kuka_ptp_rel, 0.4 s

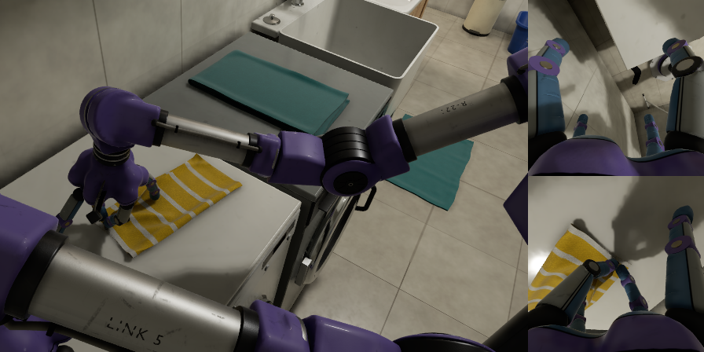R joints 46 5 57 40 -114 83, 773 -319 32, 18 -3 -98, 65 -75 14, 0, tips 0 -8 180, 124 0 174, 3 9 179, -115 0 177. L joints 70 -17 39 48 -143 142, 760 64 211, 0 4 -100, -30 -95 -4, 195, tips 0 110 179, 110 0 179, 0 -110 179, -110 0 179. Camera 582 238 725, -14 -70 -70, -99 8 12

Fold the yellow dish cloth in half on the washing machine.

R: PTP_REL {A1 -1.60, A2 -0.49, A3 2.53, A4 0.38, A5 -1.33, A6 1.10}
R: SET_thumb({thumb_x 0.0, thumb_y -24.9, thumb_z 8.3})
R: SET_index({index_x 11.7, index_y 0.0, index_z -8.4})
R: SET_middle({middle_x -0.1, middle_y 27.6, middle_z 11.5})
R: SET_ring({ring_x -20.4, ring_y 0.3, ring_z -11.1})
L: PTP_REL {A1 -0.03, A2 -0.01, A3 0.06, A4 0.03, A5 -0.06, A6 0.04}
